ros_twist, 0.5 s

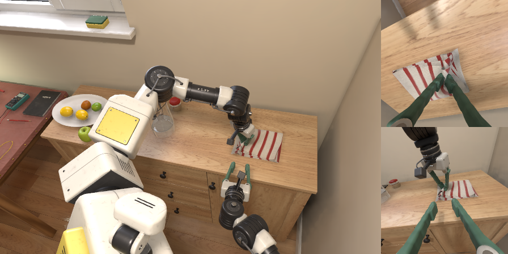R 585 223 100, 63 68 -37, 73 -68 0, 40. L 708 352 43, 21 6 -98, -26 97 0, 2. Camera 238 -212 1038, 23 60 -77, 87 -47 -11

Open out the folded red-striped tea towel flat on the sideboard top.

right_twist: {linear: {x: 0.000, y: 0.000, z: 0.000}, angular: {x: 0.00, y: 0.00, z: 0.00}}
right_gripper: {position: 0.040}
left_twist: {linear: {x: 0.008, y: 0.009, z: 0.178}, angular: {x: 0.03, y: -0.11, z: -0.03}}
left_gripper: {position: 0.003}
